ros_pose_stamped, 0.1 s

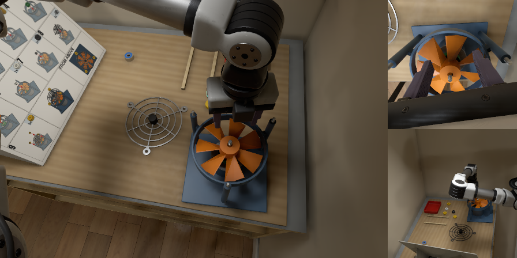R 508 -307 168, 1 0 -100, 7 -100 0, 62. Base. Camera 274 -255 605, 44 7 -90, 2 -100 -6
pose: {position: {x: 0.5081, y: -0.3075, z: 0.1680}, orientation: {x: 0.999, y: 0.033, z: 0.004, w: 0.001}}
gripper: {position: 0.0624}
base: {forward: 0.0000, left: 0.0000, turn_left: 0.000}

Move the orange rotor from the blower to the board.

pose: {position: {x: 0.4729, y: -0.2975, z: 0.1674}, orientation: {x: 0.999, y: 0.034, z: 0.000, w: -0.001}}
base: {forward: 0.0001, left: 0.0000, turn_left: 0.000}
